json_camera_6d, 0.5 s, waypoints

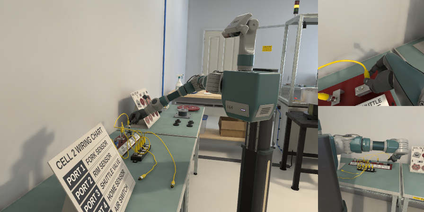R -194 118 1705, -51 73 -46, -71 -5 70, 0, tips 19 35 124, 16 57 125, 7 45 63, -10 43 56, -22 42 51. Base. Camera 535, 3 -98 -18
{"arm": {"position": [-0.194, 0.118, 1.705], "rotation": [-0.492, -0.683, -0.540, -0.709, -0.046, 0.704], "gripper": 0.000, "thumb": [0.019, 0.035, 0.124], "index": [0.016, 0.057, 0.125], "middle": [0.007, 0.045, 0.063], "ring": [-0.010, 0.043, 0.056], "little": [-0.022, 0.042, 0.051]}, "base": [0.000, 0.000, 0.000]}

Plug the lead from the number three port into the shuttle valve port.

{"arm": {"position": [-0.195, 0.127, 1.706], "rotation": [-0.492, -0.683, -0.540, -0.709, -0.045, 0.704], "gripper": 0.000, "thumb": [0.022, 0.072, 0.105], "index": [0.024, 0.023, 0.105], "middle": [0.006, 0.045, 0.063], "ring": [-0.010, 0.044, 0.055], "little": [-0.021, 0.042, 0.051]}, "base": [0.000, 0.000, 0.000]}
